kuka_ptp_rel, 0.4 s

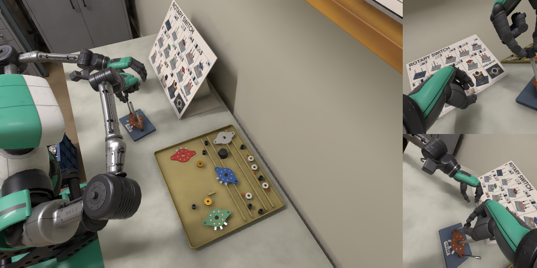R joints 149 24 -90 103 106 -61 30, 483 107 130, -1 5 -100, 58 82 4, 2, tips 15 35 124, 16 59 126, 7 44 66, -10 42 59, -21 41 53. L joints 110 97 -77 134 74 -20 35, 569 224 78, 50 -43 -75, -75 22 -63, 20, tips 15 -30 124, 21 -64 125, 4 -65 125, -12 -65 122, -27 -67 109. Torso joints 52. Base. Camera 432 -577 806, 27 51 -82, 89 -45 2

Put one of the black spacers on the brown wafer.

R: GRIP(2.9)
R: SET_thumb({thumb_x -0.4, thumb_y -6.4, thumb_z 1.4})
R: SET_index({index_x -1.0, index_y 6.9, index_z 1.6})
R: SET_ring({ring_x 0.1, ring_y -0.5, ring_z 0.0})
R: SET_little({little_x -0.5, little_y 0.0, little_z 0.3})
L: GRIP(20.0)
